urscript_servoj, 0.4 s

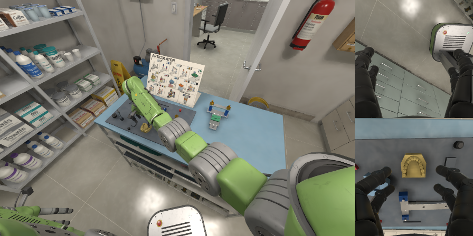R joints -29 59 4 39 135 127 107, 619 102 83, -1 0 -100, 55 84 0, 73, tips 19 -45 146, 18 45 146, -18 45 146, -18 -45 146. L joints 66 -50 89 79 106 164 130, 202 463 86, 0 0 -100, 0 -100 0, 126, tips 18 74 147, 18 -74 147, -18 -74 147, -18 74 147. Torso joints 756. Base. Head -10 50. Camera 109 -11 698, 63 -11 -77, -17 -98 0
servoj([-0.5041, 1.0211, 0.0760, 0.6766, 2.3567, 2.2214, 1.8642]) # right
rq_move(107) # right
set_thumb([0.019, -0.045, 0.146]) # right
set_index([0.018, 0.045, 0.146]) # right
set_middle([-0.018, 0.045, 0.146]) # right
set_ring([-0.018, -0.045, 0.146]) # right
servoj([1.1439, -0.8793, 1.5594, 1.3806, 1.8440, 2.8635, 2.2707]) # left
rq_move(0) # left
set_thumb([0.018, 0.074, 0.147]) # left
set_index([0.018, -0.074, 0.147]) # left
set_middle([-0.018, -0.074, 0.147]) # left
set_ring([-0.018, 0.074, 0.147]) # left
set_torso([0.756])
set_base([0.000, 0.000, 0.0000])
set_head([-0.1738, 0.8774])

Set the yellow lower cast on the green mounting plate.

servoj([-0.5028, 1.0359, 0.0006, 0.6523, 2.4354, 2.0795, 1.9551]) # right
set_middle([-0.018, 0.046, 0.146]) # right
set_base([0.000, 0.000, 0.0001])
